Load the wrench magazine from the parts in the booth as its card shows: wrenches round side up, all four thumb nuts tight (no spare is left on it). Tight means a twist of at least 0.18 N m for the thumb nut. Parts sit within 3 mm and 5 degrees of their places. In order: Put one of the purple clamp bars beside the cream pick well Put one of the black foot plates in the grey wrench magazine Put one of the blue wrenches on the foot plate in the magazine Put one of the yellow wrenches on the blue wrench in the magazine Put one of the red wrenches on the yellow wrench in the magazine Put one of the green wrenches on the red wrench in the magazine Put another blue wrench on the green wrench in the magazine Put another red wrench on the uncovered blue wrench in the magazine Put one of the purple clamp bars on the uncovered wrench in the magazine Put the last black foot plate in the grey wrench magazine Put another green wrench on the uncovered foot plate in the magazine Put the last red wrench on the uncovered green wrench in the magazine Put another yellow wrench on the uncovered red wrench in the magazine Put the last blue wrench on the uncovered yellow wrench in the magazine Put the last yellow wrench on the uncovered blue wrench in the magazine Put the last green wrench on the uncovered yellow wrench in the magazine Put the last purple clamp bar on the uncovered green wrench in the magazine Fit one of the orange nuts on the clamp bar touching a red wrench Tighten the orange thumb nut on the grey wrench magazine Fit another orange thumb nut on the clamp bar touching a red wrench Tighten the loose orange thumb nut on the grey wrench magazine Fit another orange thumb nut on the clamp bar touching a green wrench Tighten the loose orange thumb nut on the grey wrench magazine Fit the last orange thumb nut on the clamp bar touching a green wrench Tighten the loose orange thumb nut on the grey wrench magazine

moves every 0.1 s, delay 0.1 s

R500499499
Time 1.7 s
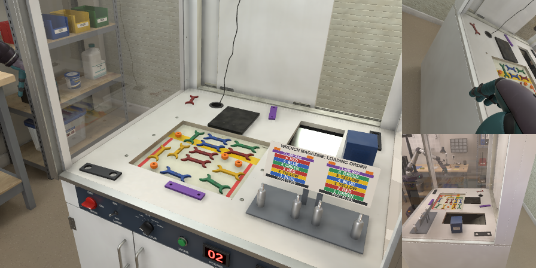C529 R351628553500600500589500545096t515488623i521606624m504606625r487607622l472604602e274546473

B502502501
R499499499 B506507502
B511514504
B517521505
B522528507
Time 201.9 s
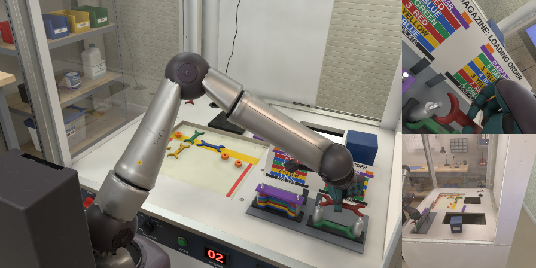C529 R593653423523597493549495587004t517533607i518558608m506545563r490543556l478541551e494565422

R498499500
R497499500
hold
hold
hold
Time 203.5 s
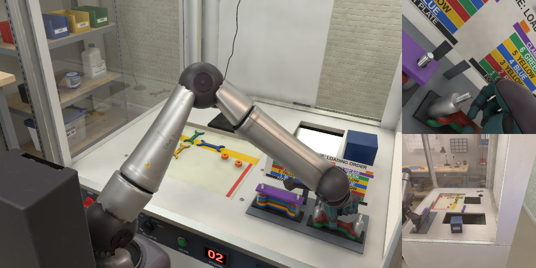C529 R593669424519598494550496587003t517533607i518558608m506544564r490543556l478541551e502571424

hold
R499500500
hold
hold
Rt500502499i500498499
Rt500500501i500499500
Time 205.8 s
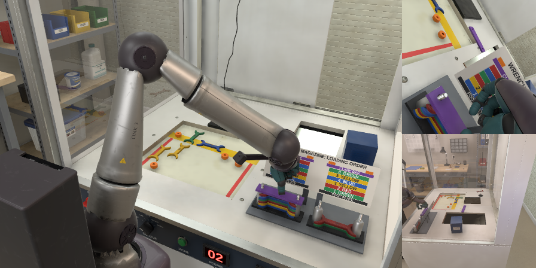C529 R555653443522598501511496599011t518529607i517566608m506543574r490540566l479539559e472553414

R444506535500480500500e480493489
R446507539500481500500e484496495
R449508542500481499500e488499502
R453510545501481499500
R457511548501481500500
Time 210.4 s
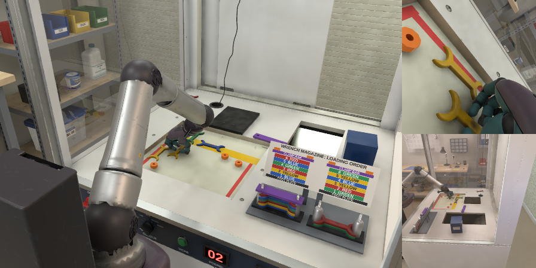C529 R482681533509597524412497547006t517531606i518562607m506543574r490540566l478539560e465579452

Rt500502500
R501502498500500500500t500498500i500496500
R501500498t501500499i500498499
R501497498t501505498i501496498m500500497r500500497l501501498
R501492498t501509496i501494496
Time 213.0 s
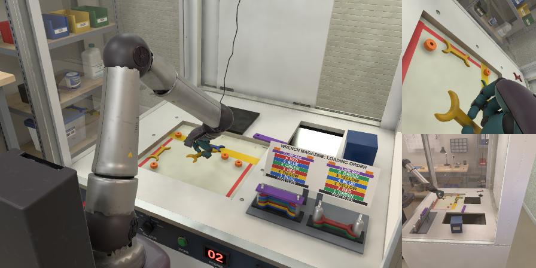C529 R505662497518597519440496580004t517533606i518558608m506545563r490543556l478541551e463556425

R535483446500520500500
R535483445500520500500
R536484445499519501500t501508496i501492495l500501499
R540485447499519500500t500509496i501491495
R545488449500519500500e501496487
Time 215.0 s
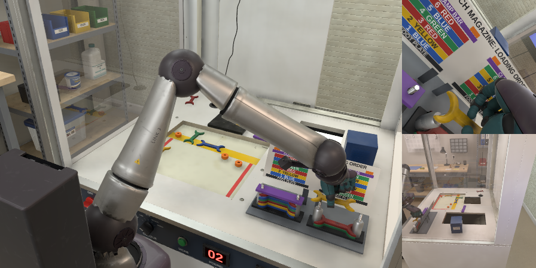C529 R590653426523597494546495589003t518533607i519558608m506545563r490543556l478541551e493564422

Rt501504497i501495497r500501499
Rt501503498i501496498
Rt500503498m500500501r500501500
Rr500500501l500499500
hold
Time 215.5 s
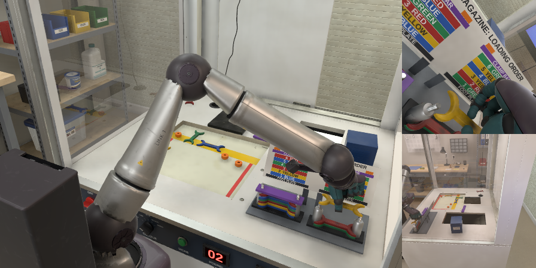C529 R594654424523597493548495587004t518533606i519558608m506545563r490543556l478542551e495566422

hold
R498499500
hold
R498499500
hold
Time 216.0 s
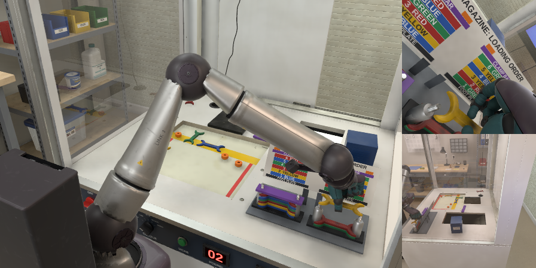C529 R594654424523597493548494587004t518533606i519558608m506545563r490543557l478541551e495566422

hold
R499507499500500502500
R499516498500500504500
R499524497500500504500
R500526497
R500525498
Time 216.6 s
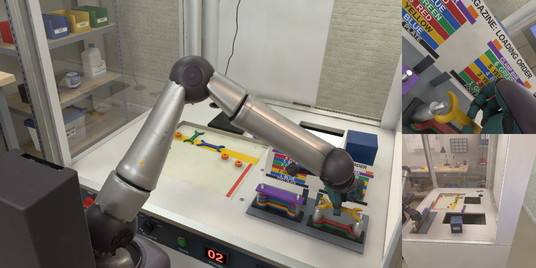C529 R593659423520598493549496587004t518533606i519558608m506545563r490543557l478541551e499569422

R499523499e511510505
R499519499
R499514499
R499508499
hold
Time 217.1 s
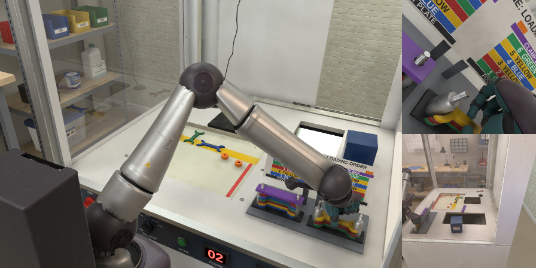C529 R593668423519598493549497587004t518533606i519558608m506545563r490543557l478541551e502571424

R499500500
hold
Rl501500500
Rt500504498i500495497
Rt500502499i500497499
R499500499t501500500i501500500l499500500
Rt500498500i500502500
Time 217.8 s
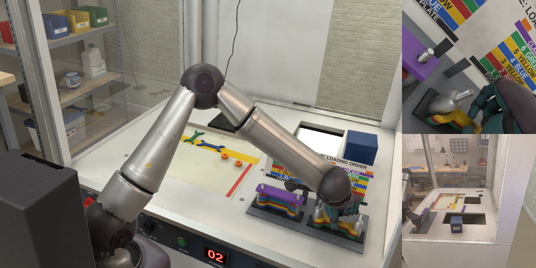C529 R593669423519598493549496587004t517533606i518559608m506545563r490543557l478541551e502572424

Rt500495501i500504500
R498496497t500493501i499507500m500499503r500499502l501500501
R497489495t500497500m500499506l501498505
R496476492i499503500m500500506r500497504l501499503
R496463492m500500506r500499503l501499505
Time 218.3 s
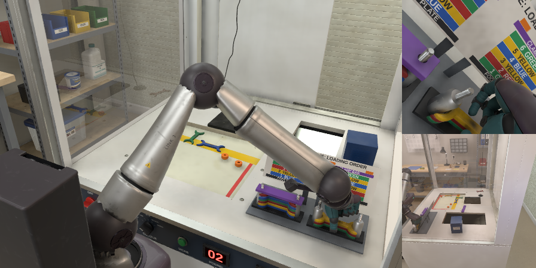C529 R593668423519598493549496587012t518527607i518565608m506544566r490542558l478541553e502571423

R488457498m500500505r500497504l501499504
R474459509r500498503l501499504e462476496
R459471521r500499503e452474498
R448485530m500500501e447475496
R442496534e446476492
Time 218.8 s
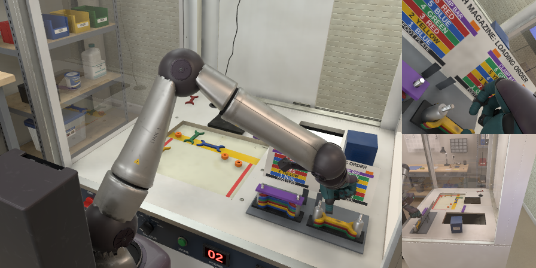C529 R585652424520598493549496587012t518528606i517566608m506544573r490539564l479539559e489562421

R439502535499500499500r500501501e448478487
R439504535r500501501e451480481
R439505535r500501501e455482476
R439504534e459485472
R439503534500499500500
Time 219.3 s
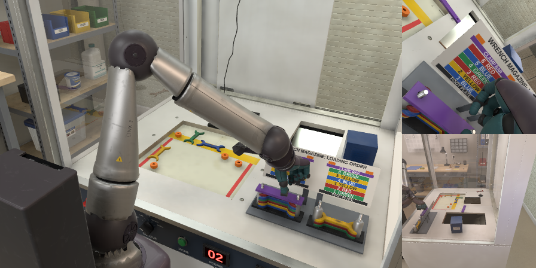C529 R560652440521598493549496587012t518528606i517566608m506544574r490540565l479539559e467552415

R441503537
R446504541
R454506547499500499500
R461509553e479506520
R468512558e480512538
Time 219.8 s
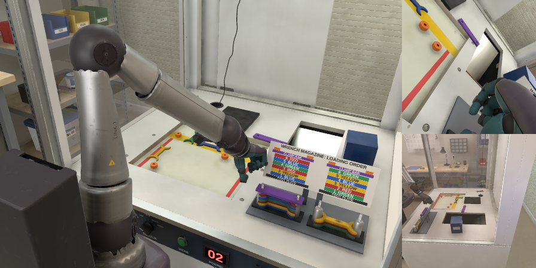C529 R536654457521597492548496588012t518528606i517566608m506544574r490540566l479539559e454548405

R476515561e481518548
R481516563e481523553
R484516564500499499500e479528555
R485515565e476533554
R485515565e475538552
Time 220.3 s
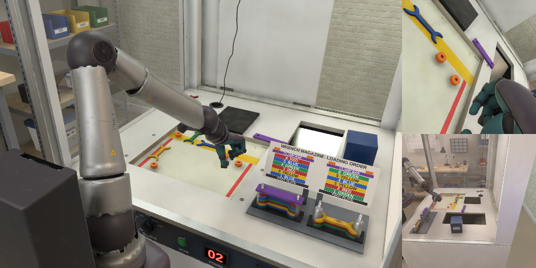C529 R526660484522597491548497588012t518528606i517566608m506544574r490540566l479539559e445557425

R485515566
R485515566
R484515566500500499500
R483514566
R483514564e481554535
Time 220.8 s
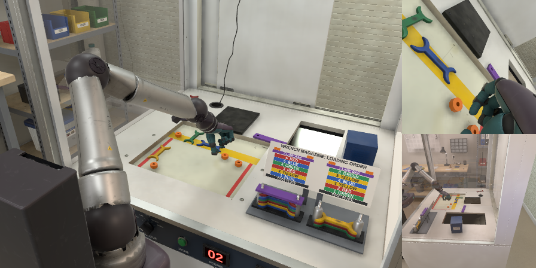C529 R519668516523597490548497588012t518528606i517566608m506544574r490540566l479539559e432580451

R484514561e488553531
R487513553
R490511542501500499500
R493507528
hold
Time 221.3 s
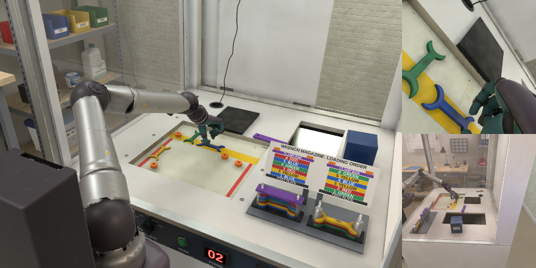C529 R513673539524597490548497588012t518528606i517566608m506544574r490540566l479539559e429597460

R499500504
hold
hold
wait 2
R502499498
hold
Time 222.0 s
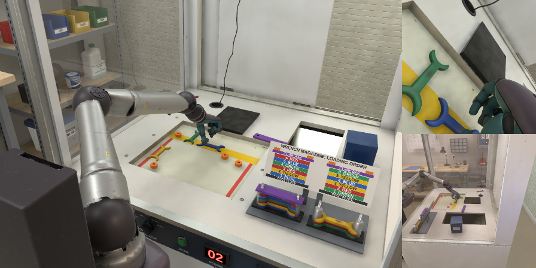C529 R512674543524597491548496588012t518528606i517566608m506544574r490540566l479539559e429600462

hold
hold
hold
R501504498
R502509497
R502515496
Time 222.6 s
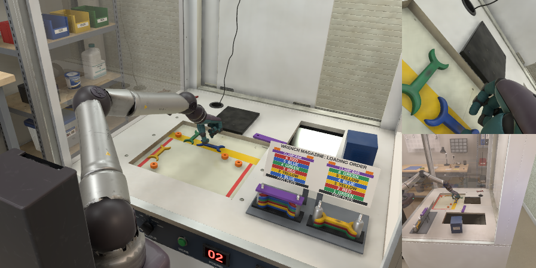C529 R513675542524597491548496588012t518528606i517566608m506544574r490540566l479539559e429600462

R502517496
R501516497
R501513498
hold
R500503499
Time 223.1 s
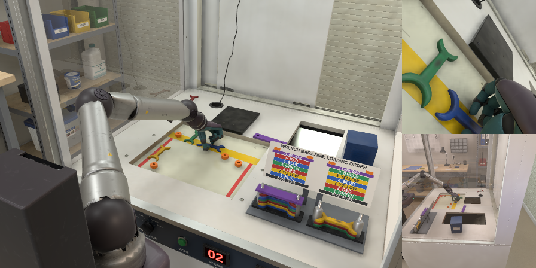C529 R513681542525596491548496588012t517528606i517566608m506544574r490540566l479539559e430601463

hold
hold
Rt500505500i500495500
hold
R500502498
R500502498499499500500i501496501
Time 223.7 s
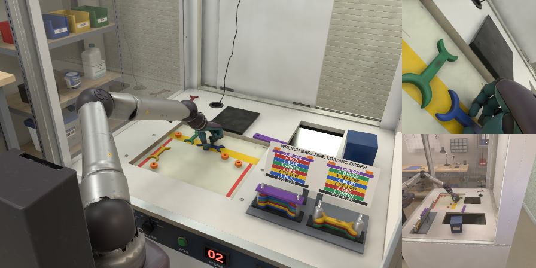C529 R513682542525597491548496588005t517533606i518562607m506544574r490540566l479539559e431602463

Ri501496501
R500501498t500501501i500496501
R500500498t501499500i500499500
R500497497t501503498i500497498m500500498r500500498l500501499
R500492497t501507496i501494496m500500497r500500497l501500497
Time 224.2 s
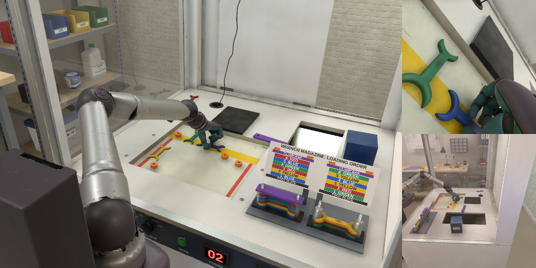C529 R513681542525596490547497588004t517533606i518559608m506544574r490540566l479539559e431601463

R500485498t501508496i501493496m500500497r500500497l501500497e496498498
R500478499t500506498i501494498m500500497r500500497l501500497
R501475500t500504499i501496499m500500497r500500497
R501481500m500500497r500500497l500500498
R501489499t500504498m500500497r500500497l500500498
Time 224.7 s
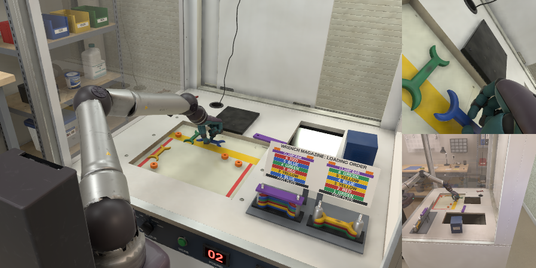C529 R513674542525596490547497588003t517533606i519559608m507544569r490540560l479539555e430599461

Rm500500497l500500498
hold
Rm500500497r499501499l500501499
hold
R502498493
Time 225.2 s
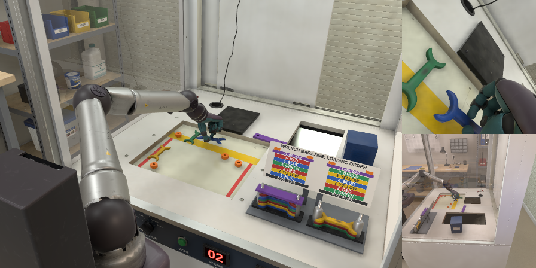C529 R513673542525596490547497588003t517534606i519559608m507544565r490541558l479540553e430598461

R504495483501501500500m500501500r500501499l500501499
R507492469
R510489455
R513487445e506457475
R514485438500500501500e509453470
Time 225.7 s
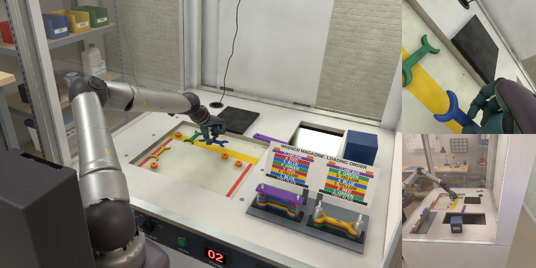C529 R516670531525596491548496588003t517534606i519559608m507545564r490542557l478541552e430591457

R514483436m500500499r500501499e512452466
R513482437e514454463
R513482438e517456461
R513483438e520459458
R514484438t501505497i501495497e521461455
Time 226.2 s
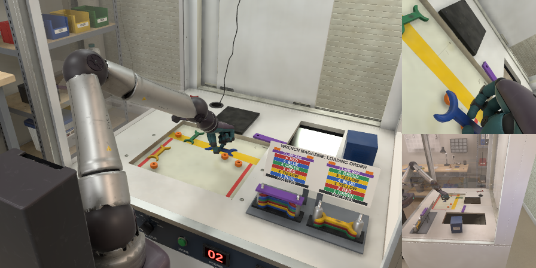C529 R521663504524597491548496588003t517534606i519559608m507545563r490542556l478541552e435570442

R514483437500500500500t500504498i500496498e521465453
R514483437e519468450
R514483435501501501500i500495498e518472447
R516485435t501505497i501494497
R519486436t501503498i501496497
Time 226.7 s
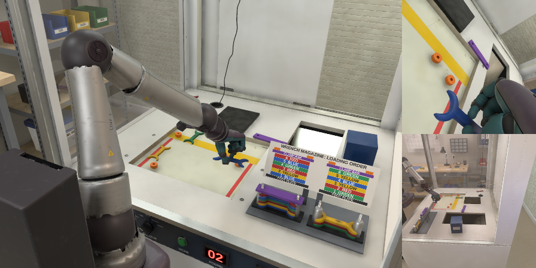C529 R527656477524597492548495588003t517534606i518559608m507545563r490542556l478541552e444554420

R527488440t501504498i501495497
R536489446t500504498
R545492453i501496498e520498495
R551495460e522503515
R554498465e527508529
